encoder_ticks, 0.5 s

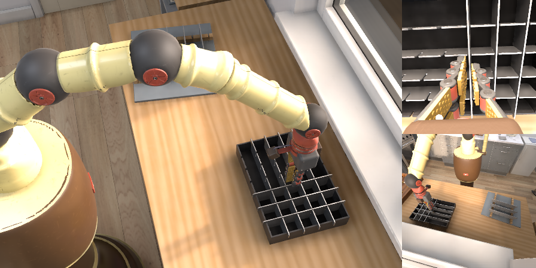R joints 18 52 18 60 1 49 -12, 744 -231 82, 0 1 -100, -12 -99 -1, 8. Torso joints 355. Base. Camera 274 -799 1284, 19 55 -81, 93 -37 -3
2256,2639,2258,2729,2060,2611,1908,8,355,0,0,2048

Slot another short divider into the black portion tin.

2244,2645,2263,2728,2053,2601,1925,16,355,0,0,2048
